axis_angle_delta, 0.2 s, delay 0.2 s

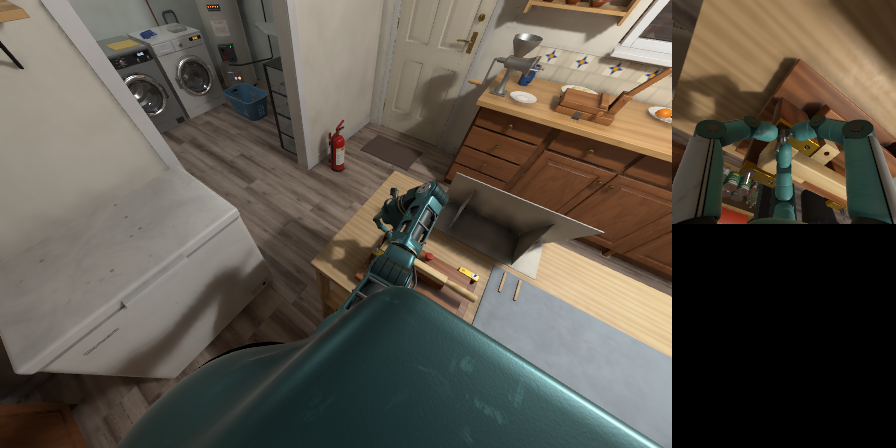R 188 -527 125, 0 0 -100, -100 -9 0, 17, tips 0 -17 137, 16 9 137, -13 7 137. Base. Head -53 54. Camera 73 -59 791, 35 -47 -81, -80 -60 0

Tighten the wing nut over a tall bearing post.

position: 0.1 0.0 0.0; rotation: -0.90 0.16 0.41 0.1; gripper: 1.2; thumb: 0.0 0.7 -0.1; index: -0.2 -0.1 -0.2; middle: 0.2 -0.1 -0.3
base: 0.0 0.0 0.0
